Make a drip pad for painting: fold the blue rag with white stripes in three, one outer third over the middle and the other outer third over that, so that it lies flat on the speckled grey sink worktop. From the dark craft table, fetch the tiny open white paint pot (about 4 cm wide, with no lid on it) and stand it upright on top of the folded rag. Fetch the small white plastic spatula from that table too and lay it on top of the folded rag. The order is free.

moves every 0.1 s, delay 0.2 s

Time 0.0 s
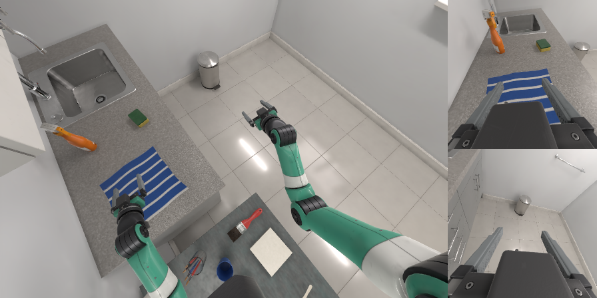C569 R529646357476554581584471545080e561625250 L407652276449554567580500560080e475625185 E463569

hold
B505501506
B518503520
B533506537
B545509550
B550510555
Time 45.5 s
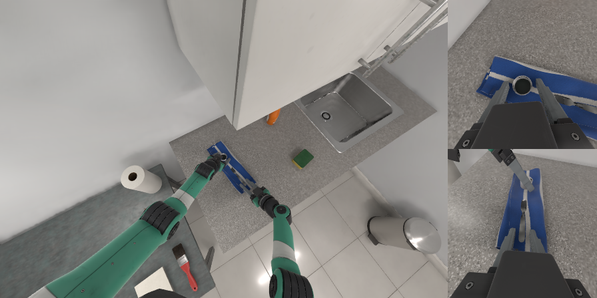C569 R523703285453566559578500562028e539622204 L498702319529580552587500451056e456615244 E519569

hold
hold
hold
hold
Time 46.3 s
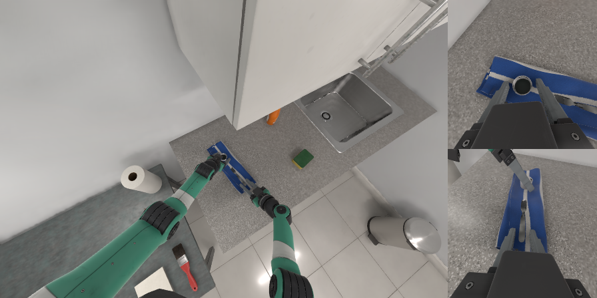C569 R523703285453566559578500562028e539622204 L498702319529580552587500451056e456615244 E519569

hold
hold
hold
hold
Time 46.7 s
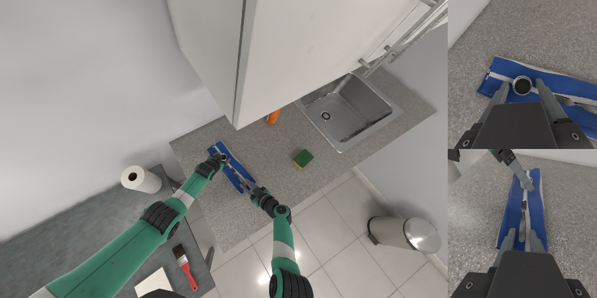C569 R523703285453566559578500562028e539622204 L498702319529580552587500451056e456615244 E519569

hold
hold
hold
hold
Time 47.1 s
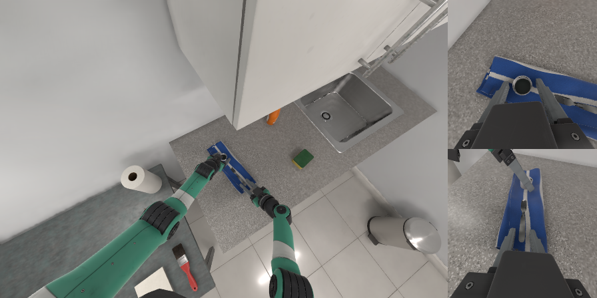C569 R523703285453566559578500562028e539622204 L498702319529580552587500451056e456615244 E519569

hold
hold
hold
hold
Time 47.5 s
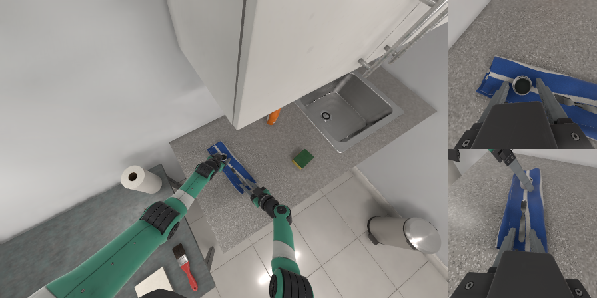C569 R523703285453566559578500562028e539622204 L498702319529580552587500451056e456615244 E519569

hold
hold
hold
hold
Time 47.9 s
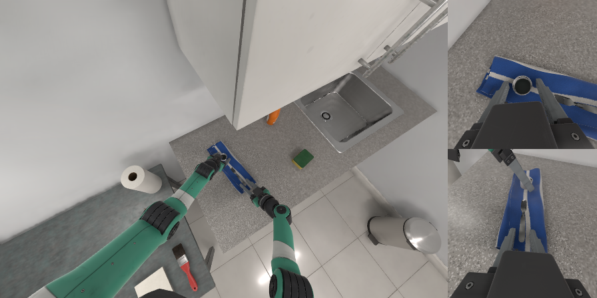C569 R523703285453566559578500562028e539622204 L498702319529580552587500451056e456615244 E519569

hold
hold
hold
hold
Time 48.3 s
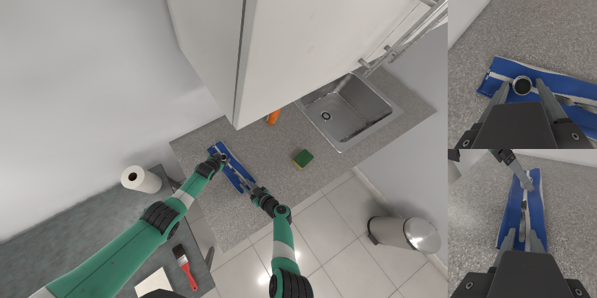C569 R523703285453566559578500562028e539622204 L498702319529580552587500451056e456615244 E519569

hold
hold
R502489498500501500500 L499489497
R505478495500503500500 L497477494501500499500
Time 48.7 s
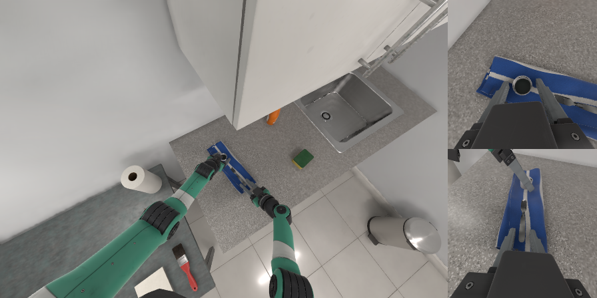C569 R523703285453566559578500562028e539622204 L498702319529580552587500451056e456615244 E519569

R508466490500509500500 L494466489503500498500
R511461487500515500500 L491460485505500497500
R512460485500520500500 L490460483508500496500
R513463485500523500500 L490463482509500495500
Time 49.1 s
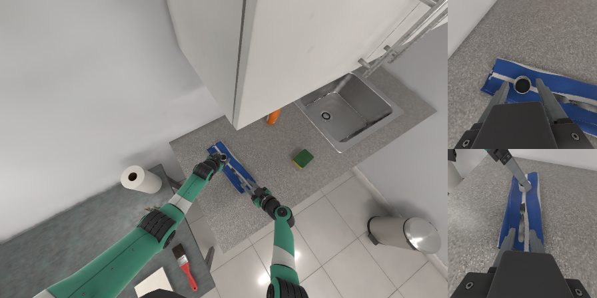C569 R524697283455566560580500560028e537625196 L498696317530579553587500451056e452621236 E519569

R512467485500525500500 L490466482510500494500
R512470486501525500500 L490469483509500494500
R510475488501521500500 L492475486508500495500
R508481491501516500500 L494482490506500497500
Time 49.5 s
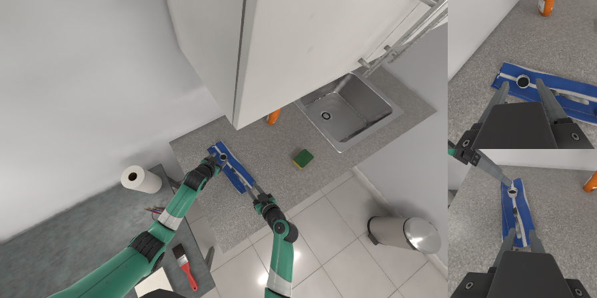C569 R529685278471567568592500539028e531629179 L494684312533573560587500451056e444627222 E519569

L497489495504500498500
R502495498
hold
L500500500
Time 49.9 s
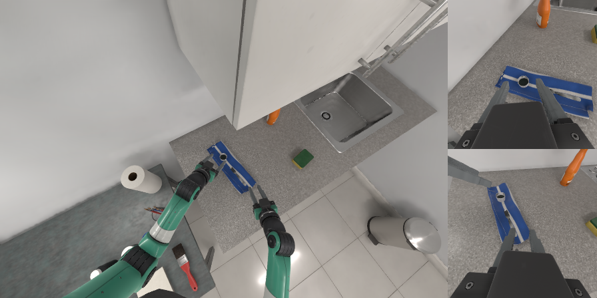C569 R531678275486566573598500520028e529629171 L492677308536567565587500451056e440629215 E519569

hold
hold
hold
hold
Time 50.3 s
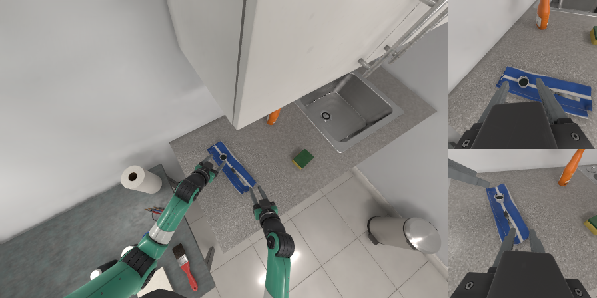C569 R532678275486566574598500519028e529629170 L492676307537566565587500451056e440629214 E519569

hold
hold
hold
hold
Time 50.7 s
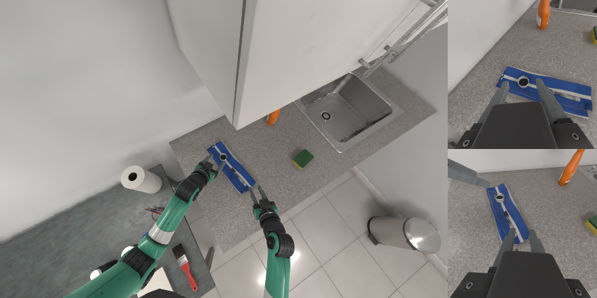C569 R532678275486566574598500519028e529629170 L492677307537566565587500451056e440629214 E519569

hold
hold
hold
hold
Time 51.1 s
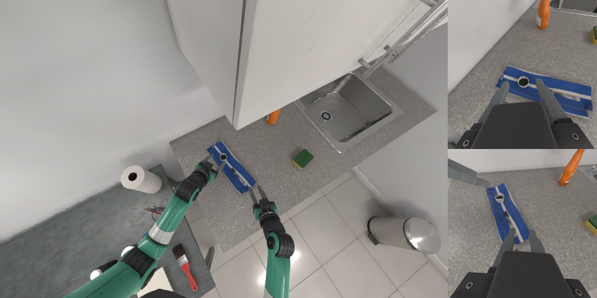C569 R532678275486566574598500519028e529629170 L492677307537566565587500451056e440629214 E519569

hold
hold
hold
hold
